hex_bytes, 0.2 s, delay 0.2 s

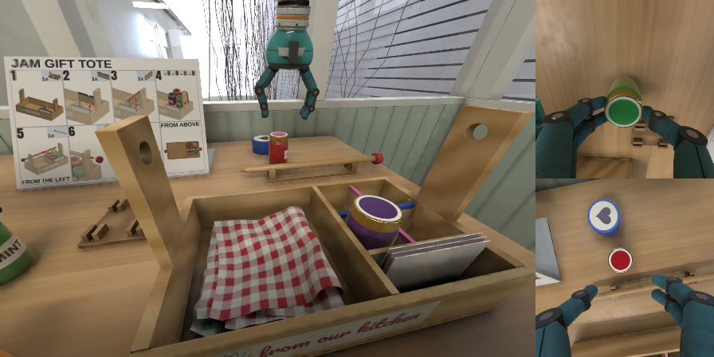R 40 71 440, -1 98 20, 100 0 6, 74, tips 0 -46 146, 12 45 147, -12 45 146. L -347 139 145, 10 99 1, -17 0 99, 43, tips 0 30 145, 12 -31 147, -12 -29 146. Base. Head -10 30. Camera 227, 0 50 87, 100 0 0

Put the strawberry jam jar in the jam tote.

8827F48A782A7EB741683800800800800800800800800800800800800800800800C75800800800800800800800800800800800800800800
